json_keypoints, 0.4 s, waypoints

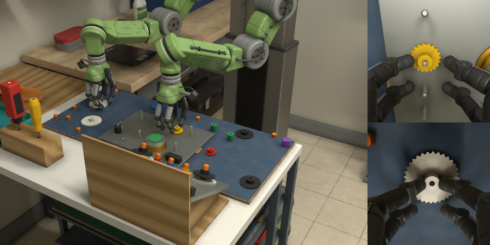R 518 -263 33, 0 0 -100, -99 -12 0, 13, tips 18 -10 146, 18 19 146, -18 22 147, -18 -22 147. L 506 51 47, 0 0 -100, 99 12 0, 33, tips 18 24 146, 18 -25 147, -18 -25 146, -18 25 146. Base. Camera 1470 883 793, -67 -54 -50, -63 78 -1
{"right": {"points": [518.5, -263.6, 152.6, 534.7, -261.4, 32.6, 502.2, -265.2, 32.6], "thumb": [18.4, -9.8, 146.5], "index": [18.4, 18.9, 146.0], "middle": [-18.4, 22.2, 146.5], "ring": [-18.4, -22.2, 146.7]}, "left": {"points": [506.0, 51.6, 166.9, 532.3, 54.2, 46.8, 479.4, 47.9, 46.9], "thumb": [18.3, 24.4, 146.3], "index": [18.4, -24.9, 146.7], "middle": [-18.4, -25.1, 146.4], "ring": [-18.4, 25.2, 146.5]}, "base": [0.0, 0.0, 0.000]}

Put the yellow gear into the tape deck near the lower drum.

{"right": {"points": [518.9, -263.5, 171.3, 528.8, -262.1, 51.3, 508.9, -264.4, 51.3], "thumb": [18.4, -4.4, 144.2], "index": [18.4, 10.5, 143.7], "middle": [-18.4, 22.0, 147.0], "ring": [-18.4, -22.8, 147.2]}, "left": {"points": [511.4, 70.5, 197.0, 537.6, 73.1, 76.9, 484.8, 66.9, 77.0], "thumb": [18.3, 25.0, 146.4], "index": [18.4, -25.6, 146.8], "middle": [-18.4, -25.6, 146.4], "ring": [-18.4, 25.7, 146.5]}, "base": [-0.1, 0.0, 0.000]}
